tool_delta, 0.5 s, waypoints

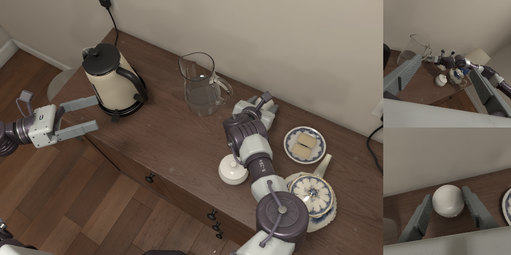R 112 945 526, 41 61 68, 86 0 -51, 61. L -329 680 383, 96 7 28, 28 -44 -85, 104. Camera 997, -11 89 43, 99 13 0

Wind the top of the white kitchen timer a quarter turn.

R497500502500499500516 L500499501500500500500
